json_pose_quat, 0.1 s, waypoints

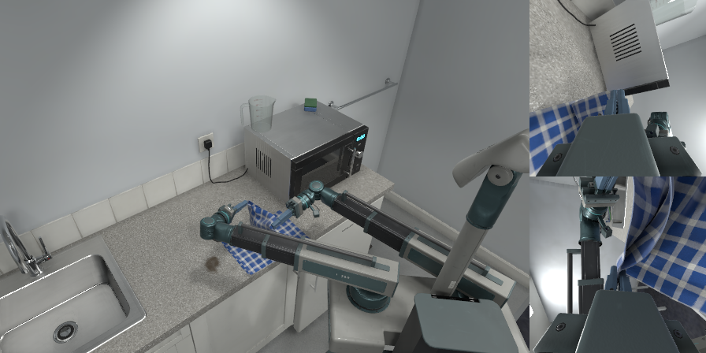R 280 519 1077, -71 66 -23, 14 -18 -97, 3. L 393 659 1073, 88 -41 -24, 9 -34 93, 1. Camera -704 448 2107, 78 9 -62, 12 -99 0
{"right": {"position": [0.280, 0.519, 1.077], "rotation": [0.566, -0.724, -0.299, 0.258], "gripper": 0.003}, "left": {"position": [0.393, 0.659, 1.073], "rotation": [0.470, 0.717, 0.327, 0.398], "gripper": 0.001}}

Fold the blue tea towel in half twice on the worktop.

{"right": {"rotation": [0.567, -0.723, -0.299, 0.259], "gripper": 0.000}, "left": {"position": [0.393, 0.658, 1.073], "rotation": [0.469, 0.717, 0.327, 0.398], "gripper": 0.000}}
